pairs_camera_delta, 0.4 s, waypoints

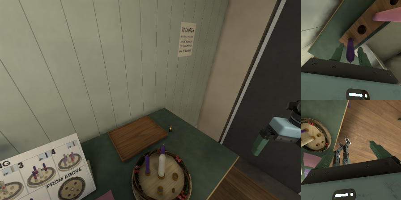R 391 170 339, 0 88 48, 95 14 -26, 110. L -720 356 499, 1 88 48, 93 17 -32, 44. Base. Head 0 29. Camera 664, 0 -88 -48

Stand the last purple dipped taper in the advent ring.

R: position x=+0 y=+0 z=+0 | L: position x=+0 y=+0 z=+0 grip=-44 | base forward=+0 left=+0 turn_left=+0.0 | head pan=+0.0 tilt=-0.1
